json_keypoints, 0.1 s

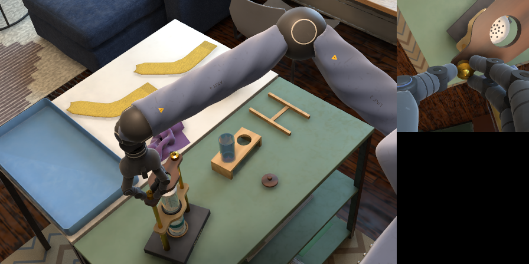R 680 331 344, 0 0 -100, -23 -97 0, 15, tips 0 -19 176, 15 18 178, -15 18 178. Camera -234 614 1576, 60 -31 -73, -56 -82 -11
{"arm": {"points": [679.9, 330.5, 464.3, 684.2, 347.5, 344.4, 676.2, 313.8, 344.3], "thumb": [0.0, -19.3, 176.1], "index": [15.2, 18.0, 177.8], "middle": [-15.2, 17.7, 178.2]}}

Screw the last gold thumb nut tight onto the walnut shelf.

{"arm": {"points": [679.6, 330.9, 463.0, 682.4, 340.9, 343.1, 677.7, 321.3, 343.0], "thumb": [0.0, -7.0, 171.2], "index": [15.2, 8.2, 174.6], "middle": [-15.2, 6.9, 174.4]}}
